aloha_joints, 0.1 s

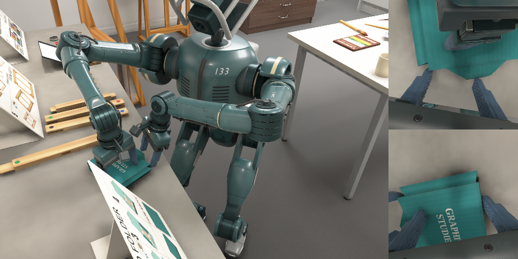R joints 116 28 -119 95 -61 75 -18, 451 -116 36, -12 3 -99, 95 -27 -12, 90. L joints 103 11 -98 111 -89 67 -112, 351 -84 33, 11 -27 -96, -55 -82 16, 65. Torso joints 255. Base. Camera 1035 414 761, -72 -35 -60, -44 90 0
[1.797, 0.189, -1.704, 1.930, -1.550, 1.162, -1.958, 0.59, 2.022, 0.486, -2.082, 1.666, -1.063, 1.303, -0.310, 0.82, 0.255, 0.000, 0.000, 0.000]

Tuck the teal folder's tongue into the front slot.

[1.834, 0.093, -1.736, 1.876, -1.555, 1.237, -1.891, 0.59, 2.019, 0.486, -2.085, 1.669, -1.066, 1.299, -0.309, 0.81, 0.255, 0.000, 0.000, 0.000]
